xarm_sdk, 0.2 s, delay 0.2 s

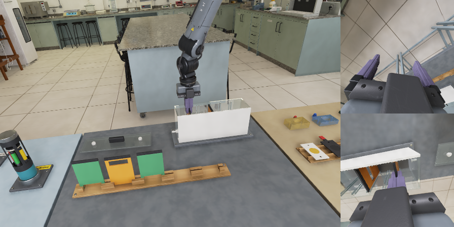R 95 -721 952, 0 1 -100, 79 -61 0, 4. L 569 -7 1132, 0 0 -100, 0 -100 0, 94. Base. Camera 708 -177 1415, -58 -64 -50, -71 70 -7
right.set_servo_cartesian([94.6, -721.2, 952.0, -179.9, -0.4, 52.2])
right.set_gripper_position(39)
left.set_servo_cartesian([568.7, -6.6, 1131.6, -180.0, 0.0, 0.0])
left.set_gripper_position(850)
base.move(0.0, 0.0, 0.0)

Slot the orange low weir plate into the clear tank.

right.set_servo_cartesian([92.9, -721.1, 933.9, -179.8, 0.1, 52.2])
right.set_gripper_position(220)
left.set_servo_cartesian([568.5, -7.0, 1131.5, -180.0, 0.0, 0.0])
base.move(0.0, 0.2, 0.0)
